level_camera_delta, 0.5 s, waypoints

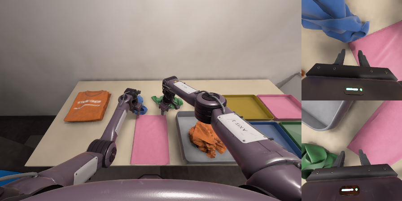R 103 698 464, -4 100 -4, -72 -5 -69, 44. L -120 699 459, 4 100 -2, 88 -4 -48, 40. Base. Head 0 50. Camera 763, -1 77 64, 100 1 0

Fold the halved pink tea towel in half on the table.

R502541502500500500500 L500538497499487499500 B500500500
